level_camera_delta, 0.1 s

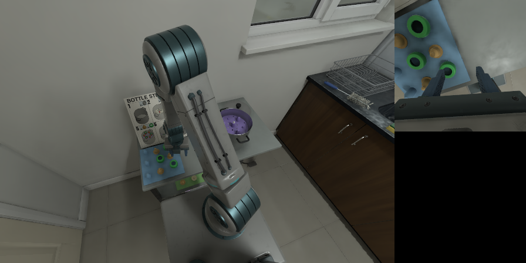R -94 692 386, 0 100 0, 100 0 3, 60. Base. Head -18 52. Camera 781, 0 79 61, 100 0 0

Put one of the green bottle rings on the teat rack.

R474526483500497500500 B500500500 E500500
